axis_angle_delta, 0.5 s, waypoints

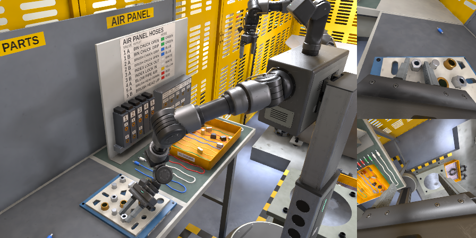R 564 -387 366, 0 0 -100, 0 -100 0, 110. L 310 741 41, 7 86 -50, 100 -8 0, 35. Base. Camera -390 1188 936, 60 -62 -50, -71 -70 2

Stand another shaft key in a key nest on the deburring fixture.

right position: 0.0 0.0 0.0
left position: 0.2 -1.6 2.1; rotation: -0.91 0.21 -0.35 0.2; gripper: 3.5
base: 0.0 0.0 0.0
